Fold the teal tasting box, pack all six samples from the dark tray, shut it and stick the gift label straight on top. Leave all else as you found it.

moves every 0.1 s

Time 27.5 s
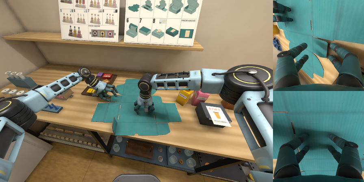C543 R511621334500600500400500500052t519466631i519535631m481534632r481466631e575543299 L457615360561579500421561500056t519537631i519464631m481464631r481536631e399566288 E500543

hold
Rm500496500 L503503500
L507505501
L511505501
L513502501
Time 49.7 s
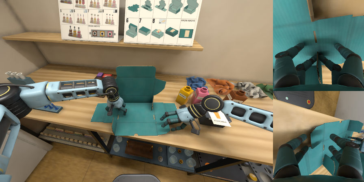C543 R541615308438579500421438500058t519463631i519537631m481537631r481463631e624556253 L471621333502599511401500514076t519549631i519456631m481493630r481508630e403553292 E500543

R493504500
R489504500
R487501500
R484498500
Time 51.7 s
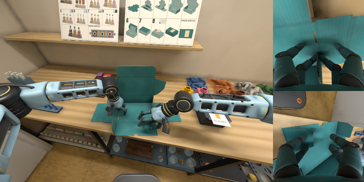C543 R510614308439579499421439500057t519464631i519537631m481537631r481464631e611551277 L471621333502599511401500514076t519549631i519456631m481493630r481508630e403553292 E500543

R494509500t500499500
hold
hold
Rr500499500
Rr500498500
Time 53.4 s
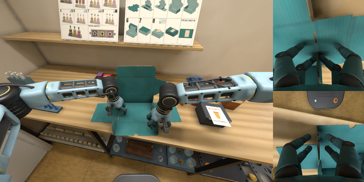C543 R526615307498600500400497500041t518471632i519529632m481529632r481470632e597536287 L471621333502599511401500514076t519548631i519456631m481493630r481507630e403553292 E500543

Rt500498500i500503500m500503500r500497500
Rt500502499r500504499
Ri500497499m500497499
R500501499
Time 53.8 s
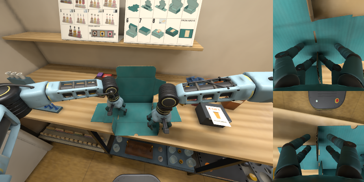C543 R527615307499600500400499500040t518472631i519529631m481529631r481471631e597535287 L471621333502599511401500514076t519548631i519456631m481493630r481507630e403553292 E500543

R501502498500500499500
R502503497
hold
R500501499500499499500
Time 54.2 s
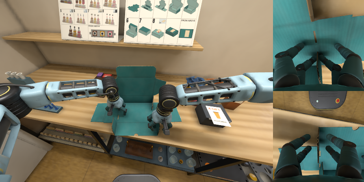C543 R527615306500600500400500500040t518472631i519528631m481528631r481472631e597535287 L471621333502599511401500514076t519548631i519456631m481493630r481507630e403553292 E500543

hold
hold
Rt500501500i500499500
Rt500518500i500491502
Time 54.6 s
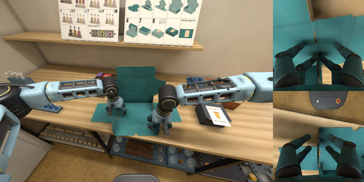C543 R527615306500600500400500500039t518473631i519528631m481528631r481472631e597535287 L471621333502599511401500514076t519548631i519456631m481493630r481507630e403553292 E500543

Rt500523496i500481495
Rt500525493i500481495
Rt500524490i500482493
Rt500521490i500483492
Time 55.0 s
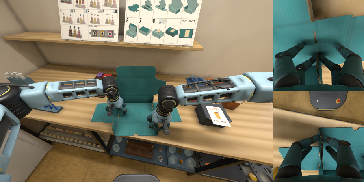C543 R527615306500600500400500500000t518498626i519512628m481528631r481472631e596535287 L471621333502599511401500514076t519548631i519456631m481493630r481507630e403553292 E500543

Rt500522488i500483491
Rt500523485i500482491
Rt500524481
Rt500524477
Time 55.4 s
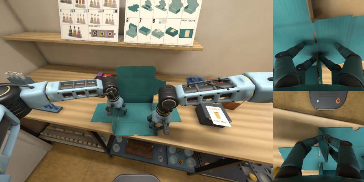C543 R527615306500600500400500500000t518507623i519519630m481528631r481472631e596535287 L471621333502599511401500514076t519548631i519456631m481493630r481507630e403553292 E500543

Rt500524476
Rt500521475
hold
hold
hold
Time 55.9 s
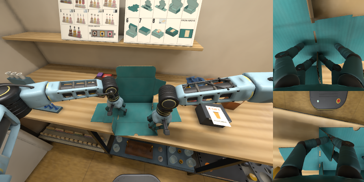C543 R527615306500600500400500499000t518515615i519524631m481528631r481472631e596535287 L471621333502599511401500514076t519549631i519456631m481493630r481507630e403553292 E500543

R498495504
R498491508499501500500
R498487513
R498485517
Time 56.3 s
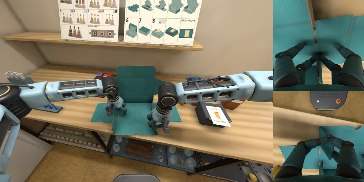C543 R527614307501600499400501500000t519516614i519524631m481529631r481472631e596535287 L470621333502599511401500514076t519549631i519456631m481493630r481507630e403553292 E500543

R498485521t500489511
R497486524t500483515m500497499
R497489526t499481515m500495499
R499493526t499484511m500499500
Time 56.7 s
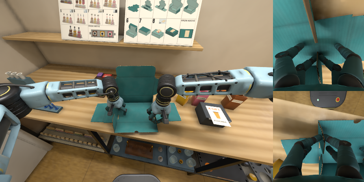C543 R527609314500600499400500500000t519498628i519512628m481528631r481472631e595534288 L471621334502599512401500514076t519549631i519456631m481493630r481507630e403553292 E500543

R499497526t499502501
R500500525t499509497i500491495e492500505
R499502524
R499506524
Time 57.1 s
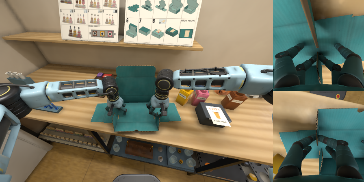C543 R527608322500600499400500500000t518491633i519505625m481528631r481472631e593535290 L471621334502599512401500514076t519549631i519456631m481493630r481507630e403553292 E500543

R499515525t499510496i500493496
R499525526i500492496
R500532527
R500534526t500508497
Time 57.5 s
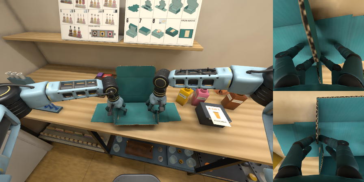C543 R527614330501600499400501500000t518492632i519506625m481528631r481472631e589538293 L471621334502599512401500514076t519549631i519456631m481493630r481507630e403553292 E500543

R500527518
R500516510
R500503504
R500495502
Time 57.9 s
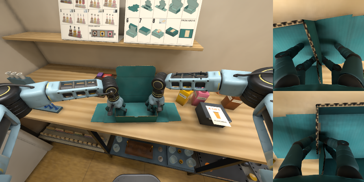C543 R527620334501600499400501500000t518492632i519506625m481528631r481472631e587542295 L471621333502599512401500514076t519549631i519456631m481493630r481507630e403553292 E500543

hold
R499496502
hold
hold
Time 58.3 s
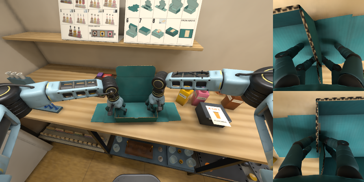C543 R527618334501600499400501500000t518492632i519506625m481528631r481472631e588541294 L471621334502599512401500513076t519549631i519456631m481493630r481507630e403553292 E500543

hold
L500503500497497501500i500498500
L500504500494493501500i500497500
L501501500491489501500t500499500i500496500
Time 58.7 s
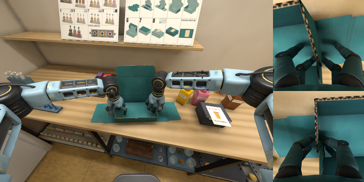C543 R527618334501600499400501500000t518492632i519506625m481528631r481472631e588541294 L471621333501600509401500510078t519549631i519455631m481493630r481507630e404553292 E500543

L501497499491489501500
L501496499493491501500i500499500
Li500501500
hold
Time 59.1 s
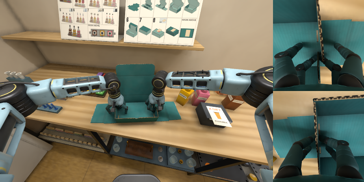C543 R527618333501600499400501500000t518492632i519506625m481528631r481472631e588541293 L471619333500600501400500500078t519547631i519452631m481493630r481507630e407552293 E500543

hold
Rm500493500r500505500
Rm500488500r500512500
Rm500481495r500519495
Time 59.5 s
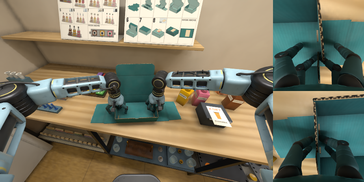C543 R527618333501600499400501500000t518492632i519506625m481523631r481476631e588541293 L471619333500600500400500499078t519547631i519453631m481493630r481507630e407552293 E500543

Rm500482494r500519494
Rm500482493r500518493
Rm500483492r500517492
Rm500484491r500516491
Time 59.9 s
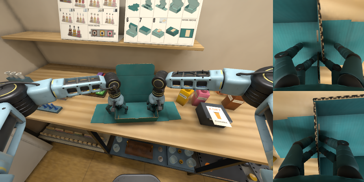C543 R527618333501600499400501500000t518492632i519506625m481507626r481493626e588541293 L471619333500600500400500499078t519547631i519453631m481493630r481507630e407552293 E500543

Rm500484491r500516491
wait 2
Lt500482500i500517500m500491499r500509499
Lt500477500i500518500m500492498r500508498
Li500518500
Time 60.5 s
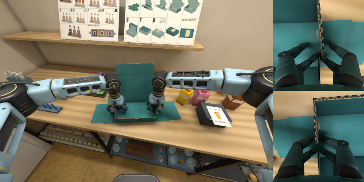C543 R527618333501600499400501500000t518492632i519506625m481506626r481493626e588541293 L471620332500600500400500499048t519530631i519466631m481487629r481513629e407553293 E500543

Li500513500m500489500r500511500
Lm500489502r500511502
Lm500491502
Li500502500r500505502
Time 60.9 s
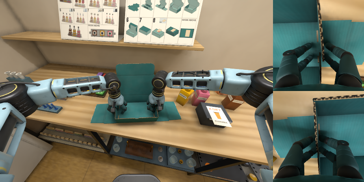C543 R527618333501600500400501500000t518492632i519506625m481506626r481493626e588541293 L471620332500600500400500499032t519525631i519476631m481477630r481523630e407553293 E500543

Lm500498501
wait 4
L500500499
hold
L500500498
hold
hold
hold
L499502499500499500500t500495500i500505500m500505500r500496500
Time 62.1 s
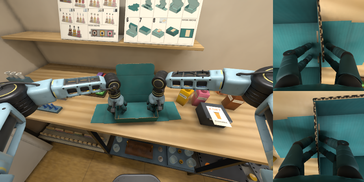C543 R527618333501600500400501500000t518492632i519506625m481506626r481493626e588541293 L471620332500600500400500499032t519525631i519476631m481475631r481524631e407553293 E500543

L497505499500497500500
L497505498t500495500i500505500m500505500r500496500
L498504499t500495500i500505500m500505500r500496500
Lt500495500i500505500m500505500r500496500
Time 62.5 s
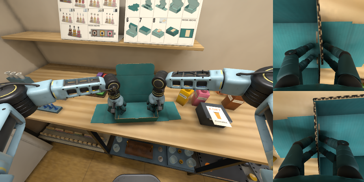C543 R527618333501600500400501500000t518492632i519506625m481506626r481493626e588541293 L471621332500600500400500497022t519519631i519480631m481481631r481520631e406553293 E500543

L499503499t500495500i500505500m500505500r500496500
R500502499 Lt500495500i500506500m500505500r500496500
L499504499t500495500m500505500r500496500
Lt500495500m500505500r500496500
